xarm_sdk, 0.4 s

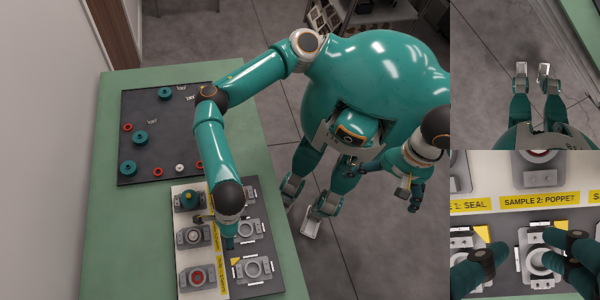R 567 -199 113, 0 -1 -100, -80 -60 0, 28, tips 0 -22 145, 12 23 146, -12 22 146. L 362 85 307, 0 0 -100, 0 -100 0, 126, tips 0 75 145, 12 -74 147, -12 -74 147. Base. Camera 779 -90 916, -47 -26 -85, -49 87 1
right.set_servo_cartesian([566.7, -199.0, 112.8, 179.8, -0.4, -52.8])
right.set_gripper_position(187)
right.move_thumb(0.0, -22.4, 145.0)
right.move_index(11.5, 22.9, 146.3)
right.move_middle(-11.5, 22.0, 146.4)
left.set_servo_cartesian([362.4, 84.8, 307.3, -180.0, -0.1, -0.1])
left.set_gripper_position(850)
left.move_thumb(0.0, 75.1, 145.4)
left.move_index(11.5, -74.0, 146.6)
left.move_middle(-11.5, -74.0, 146.6)
base.move(0.0, 0.0, 0.0)

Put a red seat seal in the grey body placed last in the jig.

right.set_servo_cartesian([532.6, -293.7, 122.4, 179.6, -0.1, -54.5])
right.set_gripper_position(120)
right.move_thumb(0.0, -18.7, 144.1)
right.move_index(11.5, 19.6, 145.8)
right.move_middle(-11.5, 18.4, 146.0)
left.set_servo_cartesian([362.2, 84.8, 307.2, -179.9, -0.1, -0.1])
base.move(0.0, 0.1, 0.0)
